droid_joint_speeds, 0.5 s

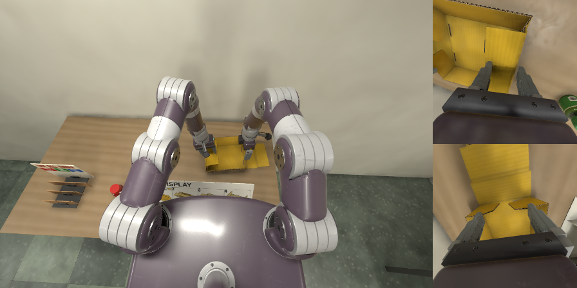R joints -7 53 33 74 0 20 -89, 471 -138 87, -1 0 -100, -99 -10 1, 94. L joints -13 75 -13 106 55 13 -34, 451 52 85, 1 -20 -98, -10 98 -20, 54. Torso joints 858. Base. Camera 11 1 918, 50 1 -86, 3 -100 0

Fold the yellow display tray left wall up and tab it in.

[0.00, 0.03, 0.00, -0.02, 0.00, -0.01, 0.00, 0.00, 0.00, 0.00, 0.00, 0.00, 0.00, 0.00, 0.00, 0.43, 0.000, 0.000, 0.000, 0.000]
